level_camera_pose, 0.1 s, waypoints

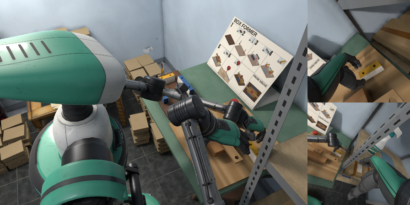R 137 603 409, 0 100 0, 98 0 20, 96, tips 15 -12 123, 21 106 124, 4 106 125, -13 107 122, -28 104 102. L 329 877 620, 0 100 0, -96 0 -27, 40, tips 15 -19 125, 23 -74 126, 6 -75 125, -10 -40 66, -21 -39 60. Base. Camera 1743, -6 71 70, 100 8 0
R534651352500600500598500520096t500500500i500500500m500500500r500500500l500500500 L582719405500600500404500473040t500500500i500500500m500500500r500500500l500500500 B500500500

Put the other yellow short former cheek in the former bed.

R534650352500600500598500520096 L582723405500600500404500474040m500500501r500500499l500500499 B500501500
